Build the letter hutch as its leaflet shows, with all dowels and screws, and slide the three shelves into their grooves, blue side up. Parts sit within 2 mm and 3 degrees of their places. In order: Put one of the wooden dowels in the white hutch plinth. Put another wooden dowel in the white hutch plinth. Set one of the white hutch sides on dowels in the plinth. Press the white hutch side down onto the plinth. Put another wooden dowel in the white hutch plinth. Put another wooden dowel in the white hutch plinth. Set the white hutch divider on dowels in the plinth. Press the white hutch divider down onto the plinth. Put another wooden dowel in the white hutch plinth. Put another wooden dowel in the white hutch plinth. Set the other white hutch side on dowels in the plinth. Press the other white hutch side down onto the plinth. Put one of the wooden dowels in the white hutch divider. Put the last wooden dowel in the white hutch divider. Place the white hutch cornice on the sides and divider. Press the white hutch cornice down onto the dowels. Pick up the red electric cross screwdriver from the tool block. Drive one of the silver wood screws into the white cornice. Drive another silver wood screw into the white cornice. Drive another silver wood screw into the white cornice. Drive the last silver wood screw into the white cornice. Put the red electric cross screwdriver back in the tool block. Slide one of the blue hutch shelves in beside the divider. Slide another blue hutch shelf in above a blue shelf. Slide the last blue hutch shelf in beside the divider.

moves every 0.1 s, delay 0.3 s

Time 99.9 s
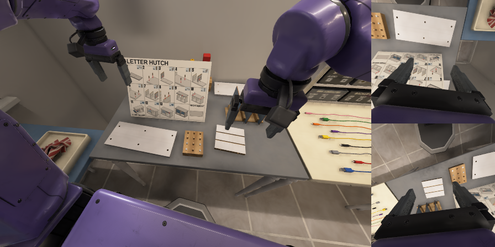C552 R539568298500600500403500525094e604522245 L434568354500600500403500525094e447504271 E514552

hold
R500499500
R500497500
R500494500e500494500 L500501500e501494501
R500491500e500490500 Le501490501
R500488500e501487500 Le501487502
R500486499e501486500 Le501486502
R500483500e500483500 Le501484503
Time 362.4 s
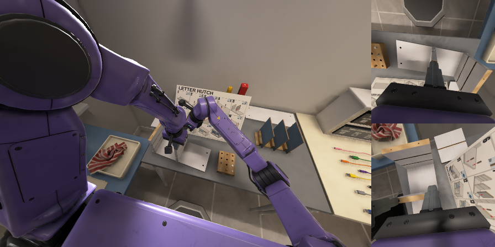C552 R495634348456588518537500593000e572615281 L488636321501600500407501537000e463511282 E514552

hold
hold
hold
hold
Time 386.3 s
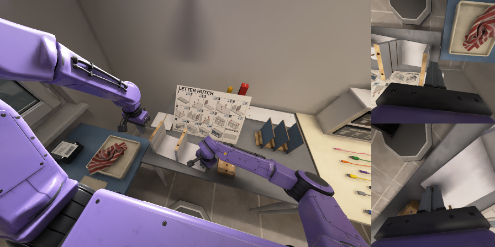C552 R523669310500600501437499578006e597612271 L448623335501600500407500537000e438506280 E514552

R500509500
hold
R500500501
hold
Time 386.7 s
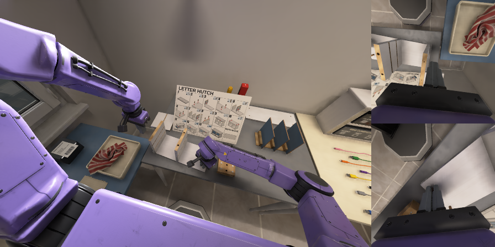C552 R523669310500600501437499578006e597613271 L448623335500600500407500537000e438506280 E514552

hold
hold
hold
hold
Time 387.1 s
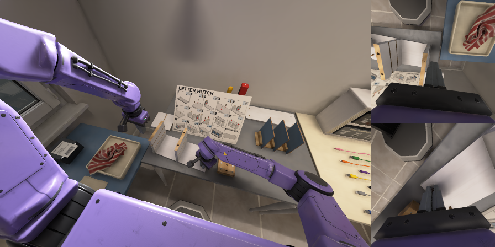C552 R523669309500600500437500578006e597612270 L448623335500600500407500537000e438506279 E514552

R500501501500500500515
R500501501500500500512
hold
R500501500
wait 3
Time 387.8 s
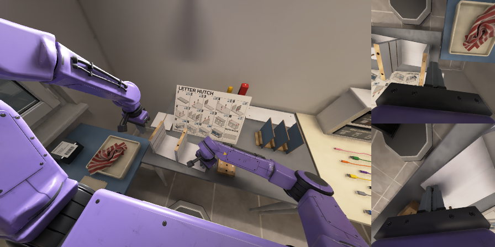C552 R523670310500600500437500578011e597612270 L448623335500600500407500537000e438506280 E514552

hold
R500498500
R500495500
R500490500501499500500
R500487499500499500482
R501490498
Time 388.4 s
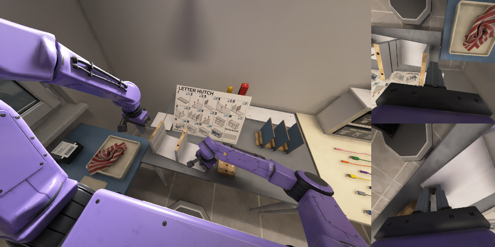C552 R523669310500600500437500578018e597612270 L448623335500600500407500537000e438506279 E514552

R502495497500500500500
R502500497
R501502498
R500503499
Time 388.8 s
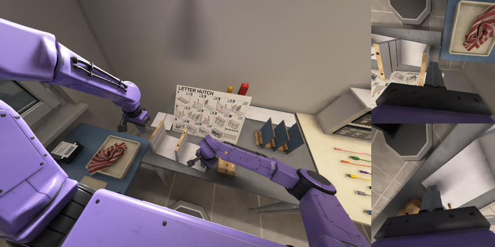C552 R523666309500600500436500577000e598610271 L448623335500600500407500537000e438506279 E514552

hold
hold
hold
hold
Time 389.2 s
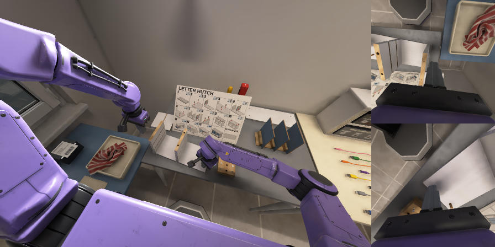C552 R523666308500600501436499577000e598610271 L448623335500600500407500537000e438506279 E514552

R500501500
hold
R500502500
R500503500
R500504500
hold
R500505500
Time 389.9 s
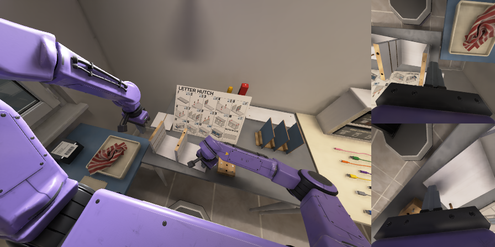C552 R523666309500600501436499577000e598611271 L448623335500600500407500537000e438506280 E514552

R500506500
hold
R500507500
R500508500
hold
R500509501
R500510501
hold
R501511501
R501512501
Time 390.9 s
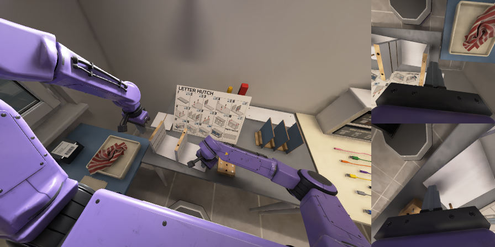C552 R523666309500600501436499577000e598611271 L448623335500600500407500537000e438506280 E514552

hold
R501513500
R501514500
R500515501
hold
R500501501499500500500
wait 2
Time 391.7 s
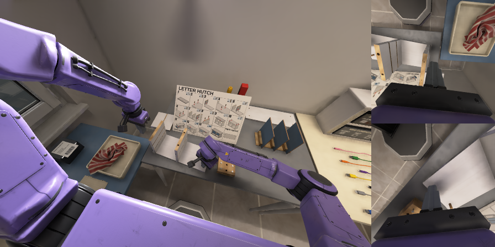C552 R523667310500600502436498577000e598611272 L448623336500600500407500537000e438506281 E514552

hold
hold
hold
R501498500499500500500
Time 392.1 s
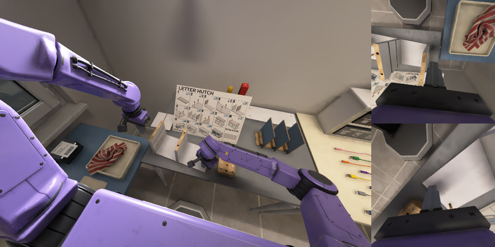C552 R523666309500600501436499577000e598610271 L448623335500600500407500537000e438506279 E514552

R501495500
R503491505499500500500
R504491510
R508493518
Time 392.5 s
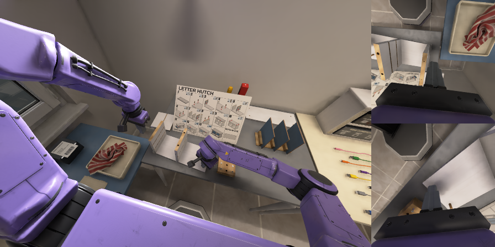C552 R523666309500600501436500577000e598610271 L448623335500600500407500537000e438506279 E514552

R510497524
R511500527
R511502528e496499504
R511501526
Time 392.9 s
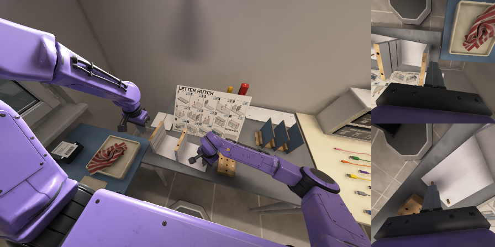C552 R525663313500600500436500577000e599607273 L448623335500600500407500537000e438506280 E514552

R510502523
R507503516
R504505509
hold
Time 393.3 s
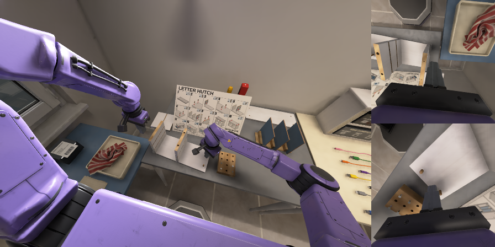C552 R529663323500600499436500577000e597606274 L448623335500600500407500537000e438506279 E514552

R500502501
hold
hold
hold
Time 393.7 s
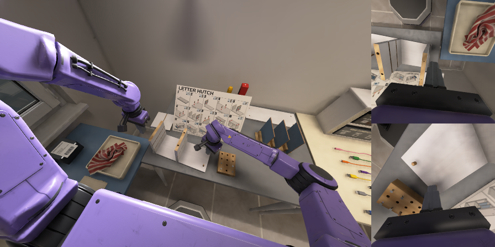C552 R531665326500600500436500577000e597606275 L448623335500600500407500537000e438506279 E514552

hold
R500501501
R500502501
R500503501
hold
R500502500
R500502500
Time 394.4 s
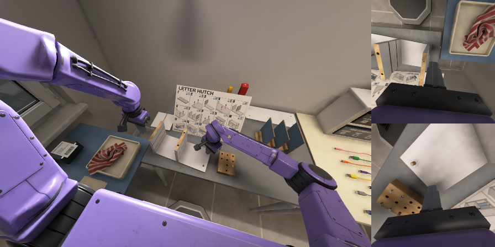C552 R531665327500600500436500577000e596606275 L448623335500600500407500537000e438506279 E514552

R500503500
hold
R500502500
R500503500
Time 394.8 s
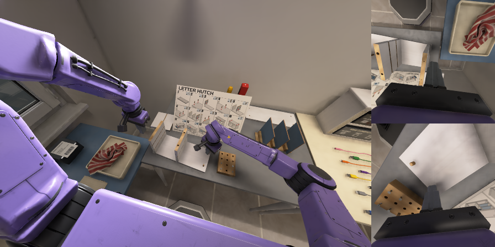C552 R531666327500600500436500577000e596607275 L448623335500600500407500537000e438506279 E514552

R500503501
R501504501
R501505501
R501506501
hold
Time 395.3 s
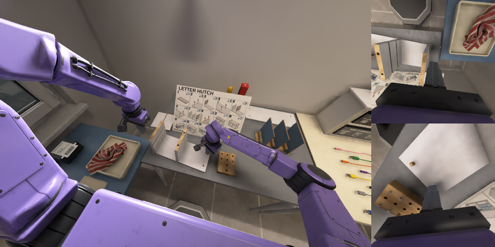C552 R531666327500600500436500577000e596607275 L448623335500600500407500537000e438506280 E514552

R501507501
R501508501
R501509501
hold
R501510501
R501511501
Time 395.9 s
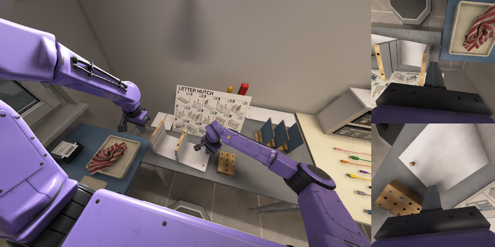C552 R531666328500600500436499577000e596607276 L448623335501600500407500537000e438506280 E514552

R501512501
hold
R501513501
hold
R501514500
R501515500
hold
R500501502500500500500
R500501501499500500500
hold
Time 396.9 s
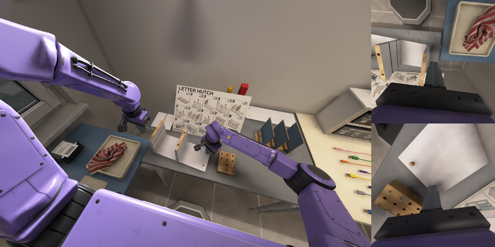C552 R531666328500600501436499577000e596607276 L448623336501600500407500537000e438506281 E514552

hold
hold
hold
R501498499499500500500 L499501502499499498500
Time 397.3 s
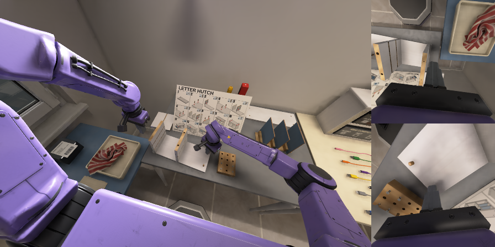C552 R531666327500600500436500577000e596606275 L448623335500600500407500537000e438506279 E514552

R502492499 L497501505499498495514
R503481499 L495500509498497490508
R504473498500501500500 L492499512497495486507
R507471495500504502500 L490498515496494483500
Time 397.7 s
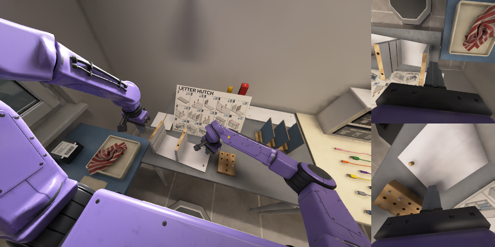C552 R531666327500600500436500577000e596606275 L448623335501600500407501537000e437506280 E514552

R510476492499508504500 L490498517495494482505
R514483489499512505500 L490498518495494481500
R516489487498514506500e519506480 L491497518496494482504
R517491486498515507500e519509476 L490496517496493482500
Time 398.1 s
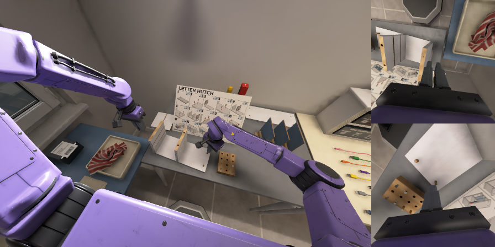C552 R533657326498600500439499579000e601602274 L445622340520598496407520530015e420511284 E514552

R516491486498515507500 L489496516496493482504
R517491486499515507500 L488496517496493481500
R516491486499515507500 L488496518496494481505
R517491486498515507500 L490496519496494481500
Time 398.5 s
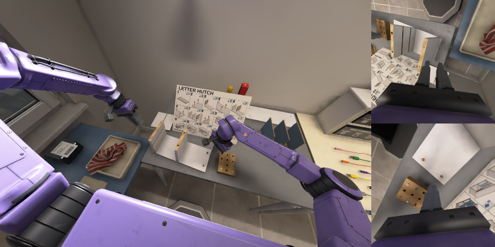C552 R538652321490599499454496589000e608604266 L441621347543590493412543521023e404520287 E514552

R517491487498515507500 L492495520496494482500
R517491487498515507500 L496496523497494481500
R517491487498514508500 L499495527498495481505
R516491486499514507500 L501496530499495480500
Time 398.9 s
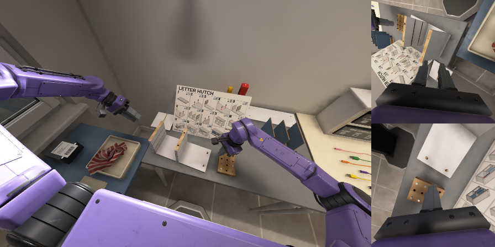C552 R544649317482598501470494595000e614605258 L438620353562578492423562512028e396529289 E514552

R516491486499515507500 L502495532500495480500
R516491486499515507500e516490470 L502496532500495480500
R516491487498515507500e517483470 L503496533501495480504
R517490487498515507500e516478470 L503496533501495480500
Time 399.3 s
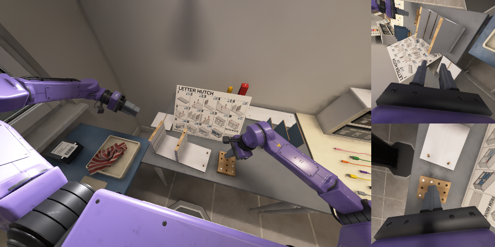C552 R550645312473596503489493599000e620605247 L437618362579561494439579505033e389542294 E514552

R517490488498515508500e515475468 L504495534501495480500
R517491487499514508500e514473467 L503495534500495480500
R517490488499514508500e512471468 L504494535500495480505
R517491489499514507500e509470469 L503495533500496481500
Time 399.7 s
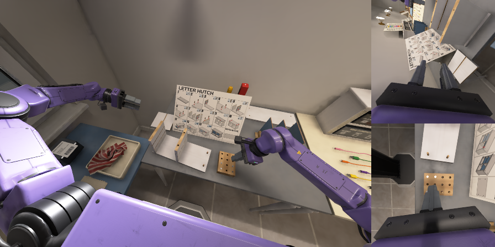C552 R557641306465593509512495599000e627597233 L438616376593536500464593502037e390558304 E514552

R515491490499513506500e506470472 L504495531500496482500
R511494492499510505500e503476479 L503497524500497485500
R507496494499506503500e502484486 L503498516500497489500
R504498497499503502500 L502499508
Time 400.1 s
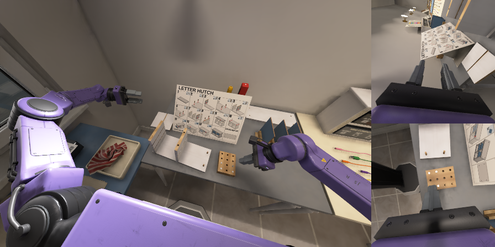C552 R562637302459590514528498596000e630588224 L438614387599515504485599500042e396569310 E514552

L502499504
hold
hold
hold
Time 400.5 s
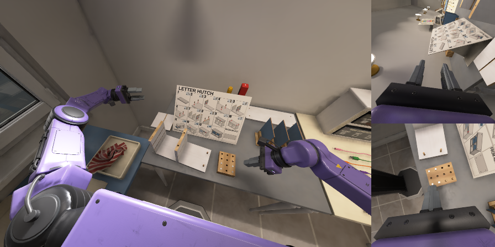C552 R565636300456588517537500593000e631582217 L439614394600500507500600500042e402580315 E514552

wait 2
L500501499
Re500502500 L500503499e499503500
Re500504499 L500506500e500506500
Re500506499 L500508500e499509501
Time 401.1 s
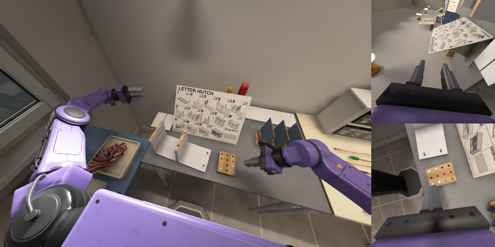C552 R566636300456588517537501593000e631582217 L439614394600500508500600500042e403580315 E514552

R500499500e500508499 L500510500e500510500
Re500510500 L500512500e500512500
Re500512500 L500514500e500514500
Re501514500 L500516500e500517500
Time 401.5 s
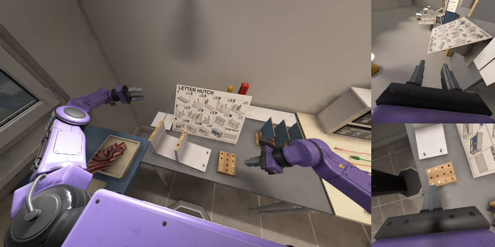C552 R566635300456588517537501593000e631582217 L439614394600500508500600500042e403581315 E514552

Re500515500 L500518500e499518500
R500499500e500517501 L500520500e500520500
Re500518501 L500521500e500521500
Re500519502 L500522500e501522501
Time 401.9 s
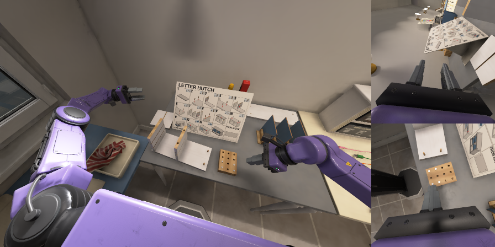C552 R566629300456588517537501593000e631581217 L439614394600500508500600500042e403581315 E514552

Re500520502 L500524500e501524500
Re500519503 L500525500e502525501
Re500519503 L500524500e501524501
Re500520504 L500524500e501524500
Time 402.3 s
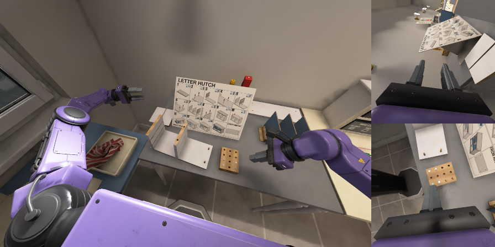C552 R566620300456588517537501593000e631580218 L439614394600500508500600500042e403582315 E514552

Re500520504 L500521500e500522500
Re500518504 L500519500e500519500
Re500518505 L500518500e500518500
Re500519505 L500519500e500519500
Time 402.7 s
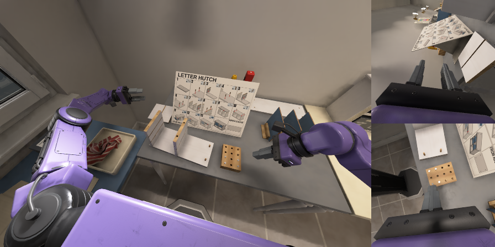C552 R566612300456588517537501593000e631580219 L439615394600500508500600500042e403583315 E514552

Re500520506 L500520500e500520500
Re500520507 L500519500e500519500
Re500519507 L500518500e500518500
Re500518507 L500519500e500519500
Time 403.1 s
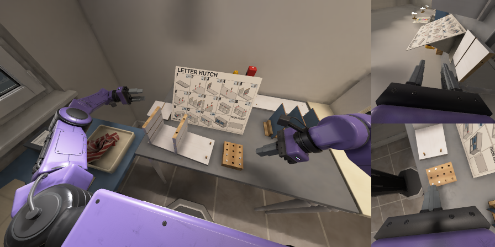C552 R566606300456588517537501593000e631579221 L439616394600500508500600500042e403583315 E514552

Re500520508 L500521500e500521500
Re500522510 L500522500e499522500
Re499524512 L500521500e498522499
Re499522511 L500519500e498519499
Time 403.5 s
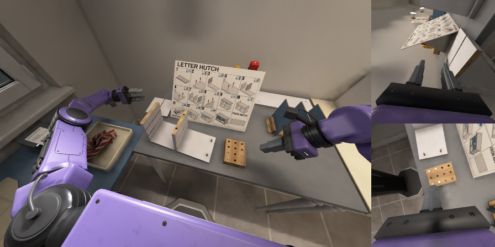C552 R566599300456588517538501593000e631578223 L439615394600500508500600500042e403582315 E514552

R500501500e499521511 L500517500e498518499
Re499518510 L500516500e499516500
Re499514509 L500514500e499515500
L500511500e500512500
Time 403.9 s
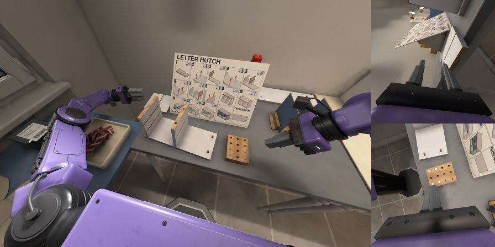C552 R566589300456588517537501593000e631578227 L439614394600500508500600500042e403582315 E514552

Re499508505 L500509499e500509500
Re499506504 L500507499e500507500
L500505499
R500501500 L500503500
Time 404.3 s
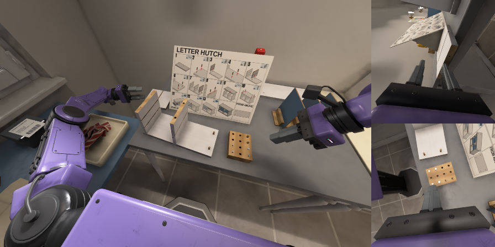C552 R566583300456588517537501593000e631576230 L439613394600500508500600500042e403580315 E514552

hold
hold
hold
L501503500
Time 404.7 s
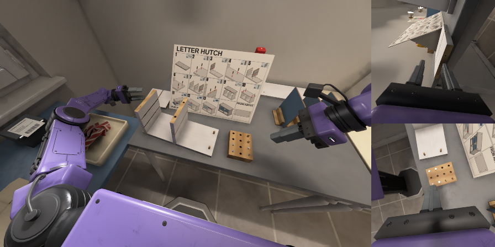C552 R566583300456588517537501593000e631577231 L439614394600500508500600500042e403581315 E514552

L501506499
L502510499
L504513499
L508513499
L512511500
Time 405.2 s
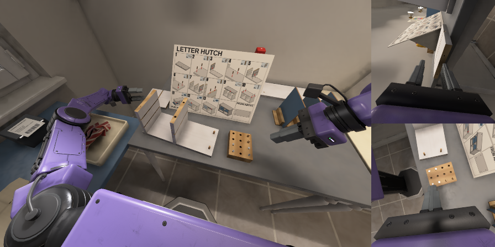C552 R566583300456588517537501593000e631577231 L439615394600500508500600500042e403582315 E514552

L516506500
L519503501
L520500501
L519500502
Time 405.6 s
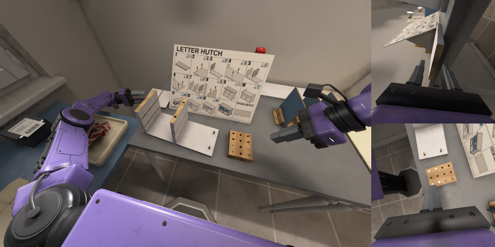C552 R566583300456588517537501593000e631577231 L443620394600500508500600500042e405583316 E514552

L514500502
L509500501
L504500500
hold
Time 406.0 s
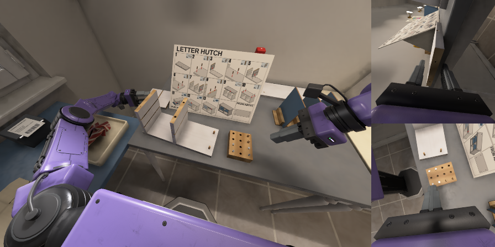C552 R566583300456588517537501593000e631577231 L450620394600500508500600500042e406581317 E514552

hold
L500500500500500500460
L500500500500500500460
L500500500500500500476
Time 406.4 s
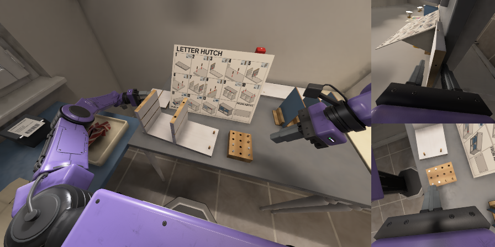C552 R566583300456588517537501593000e631577231 L451620394600500508500600500042e406581317 E514552

hold
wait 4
L498495500
L497491501
L495487502
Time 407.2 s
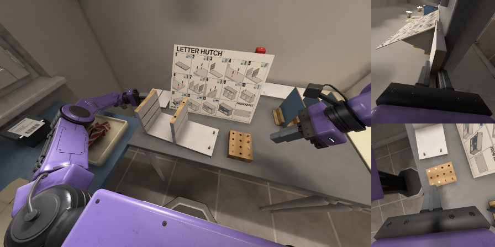C552 R566583300456588517537501593000e631577231 L451620394600500508500600500019e406581317 E514552

L495488501
L496492500
L499496500
L500498500500500499500
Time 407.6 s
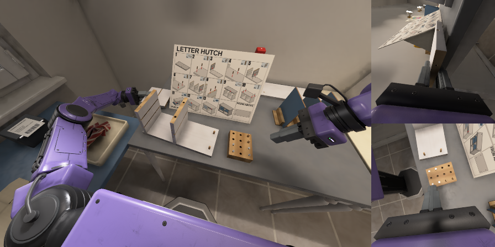C552 R566583300456588517537501593000e631577231 L450617395600500508500600500019e405579316 E514552

hold
hold
hold
L500498500
L500497500
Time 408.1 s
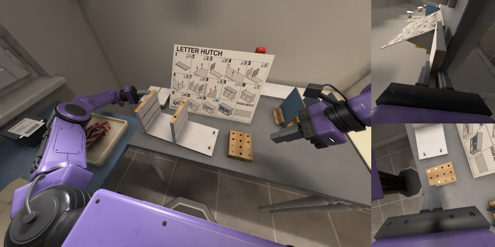C552 R566583300456588517537501593000e631577231 L449616395600500508500600500019e404579316 E514552

R500501499e500496497 L500494500
Re501493494 L500492499
Re501490493 L500489499e501488501
Re501489493 L500487499e501487501
R500500500e501488493 L501484500e501485500
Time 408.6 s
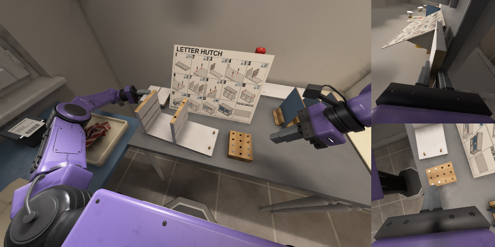C552 R566584300456588517537501593000e631577230 L449615395600500508500600500019e404578316 E514552

Re501485492 L501483500e501484500
Re501483490 L500482499e501482500
Re501481490 L500480499e500480500
Re500481490 L500478499e499479500
